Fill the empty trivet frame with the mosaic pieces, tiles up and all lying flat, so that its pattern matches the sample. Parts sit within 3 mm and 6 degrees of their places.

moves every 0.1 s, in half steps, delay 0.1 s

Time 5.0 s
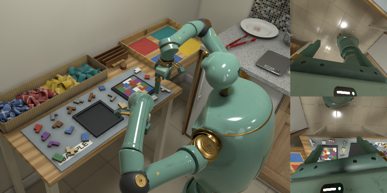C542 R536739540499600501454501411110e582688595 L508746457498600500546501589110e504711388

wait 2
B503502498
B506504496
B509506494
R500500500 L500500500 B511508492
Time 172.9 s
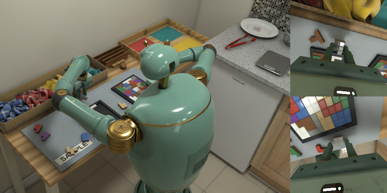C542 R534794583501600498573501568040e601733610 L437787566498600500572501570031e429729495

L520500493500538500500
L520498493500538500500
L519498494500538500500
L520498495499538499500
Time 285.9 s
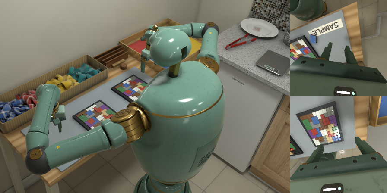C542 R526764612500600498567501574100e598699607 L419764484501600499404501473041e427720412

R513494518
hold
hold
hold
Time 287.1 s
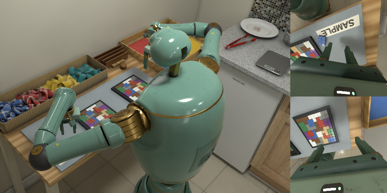C542 R529763615501600498567501574100e600699607 L434778496501600499403501474041e425729422

L560546546500502500500
L552540540
L541536531
L530530521
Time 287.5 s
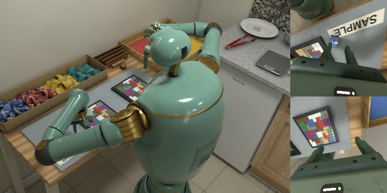C542 R528763615501600498567501574100e600699607 L445788505501600498403501475041e426738433

L518522511
L505514503
L500510500
L499506499
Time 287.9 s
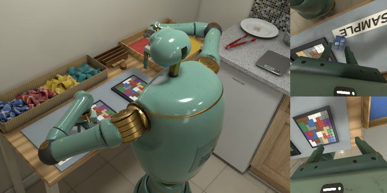C542 R528763615501600498567501574100e600699607 L448793507501600499403501475041e428742437

hold
hold
hold
L500506497
L500512494
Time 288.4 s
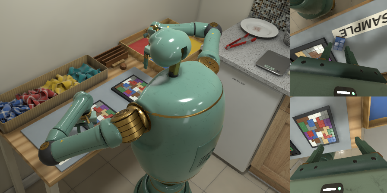C542 R528763615501600498567501574100e600699607 L448793507501600499403501475041e428742437

L500514494
L500514497e504516496
L500512500
L500508500
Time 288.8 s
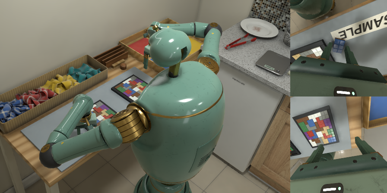C542 R529763615501600498567501574100e600699607 L448796506501600499403501475041e429744435

L500502500
hold
hold
hold
L501500499500500500497
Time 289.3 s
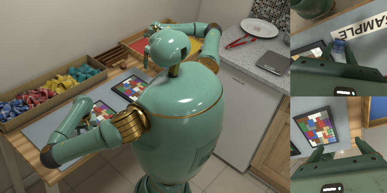C542 R528763615501600498567501574100e600700607 L448797506501600499403501475041e429745435

L501500499500500500497
L500502497500500500497
hold
L500500500500500500497
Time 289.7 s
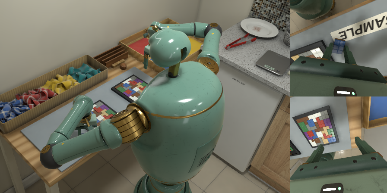C542 R528763615501600498567501574100e600700607 L448797506501600499403501475035e429745435

hold
L500498500500500500497
hold
L500498500500500500497
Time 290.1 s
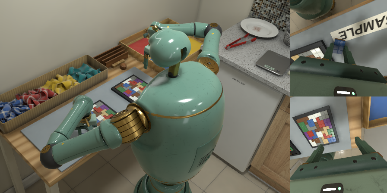C542 R528763615501600498567501574100e600700607 L448797506501600499403501475031e429745435

L501500499500500500497
L501500499500500500497
L501500499500500500497
L500498500501500499497
L500498500500500500497
L500498500500500500497
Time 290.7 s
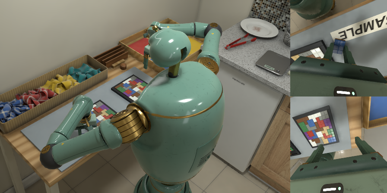C542 R528763615501600498567501574100e600700607 L448797506502600499403502475031e429745435

L500500500500500500497
L501500499500500500497
L501500499500500500497
L501498499500500500497
L500492500500500500497
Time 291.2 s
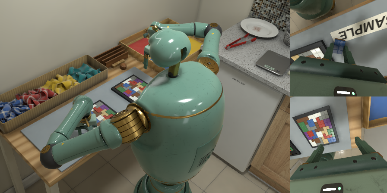C542 R528763615501600498567501574100e600700607 L448797506502600499403501475031e429745435

L501484499500500500497
L501476499500500500497
L500472500501502501497
L507472507500506500497
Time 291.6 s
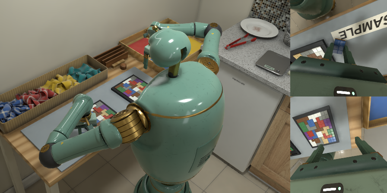C542 R528763615501600498567501574100e600700607 L448794506502600499403501475031e428743436

L516474515500512500497
L526478525500520500497
L532480533500528500497
L539486538500532500497
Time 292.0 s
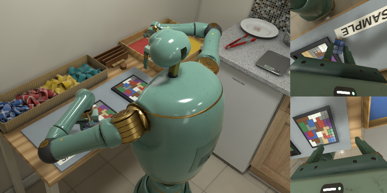C542 R528763615501600498567501574100e600700607 L451789509501600499401501483031e427742440

L543490542500536500497
L544496543500538500497
L546498545500538500497
L546500542500536500497
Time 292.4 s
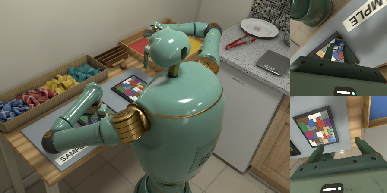C542 R528763615501600498567501574100e600700607 L460787518501600498400501509031e428743452

L546498542501536499497e524516557
L544498543501538499500e527518554
L543500542500538500497
L543502542500536500497
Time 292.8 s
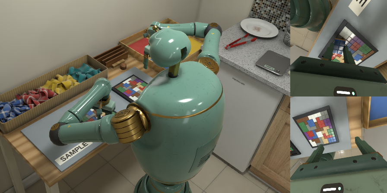C542 R528763615501600498567501574100e600700607 L471787528501600498408502538031e434746468

L545502541503536500497
L542504538503534500500
L536506535500530500497
L528508528500524500500
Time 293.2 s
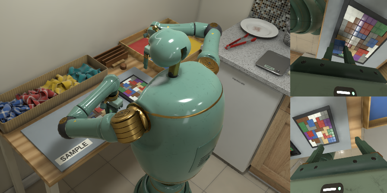C542 R529763615501600498567501574100e600700607 L480788536500600498420501560031e440748477

L519508521501516499500
L509510510501508499500
L503510503
L501508499e509514495
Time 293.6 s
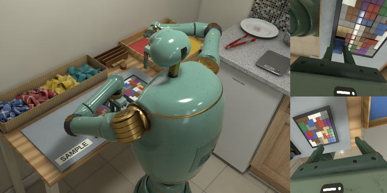C542 R528763615501600498567501574100e600700607 L483791540501600498427502568031e443750480

L499504499
L499502499
hold
L501500499
